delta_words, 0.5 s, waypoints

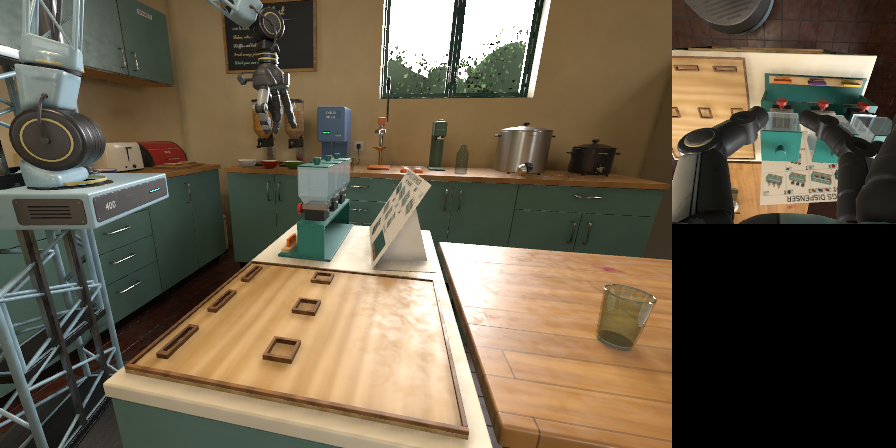R -207 -24 1017, 0 100 0, 23 0 97, 36, tips 0 -31 175, 30 123 158, 0 28 178, -30 119 162. Base. Camera 394, 0 28 96, 100 -1 0

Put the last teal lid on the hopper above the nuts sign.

done
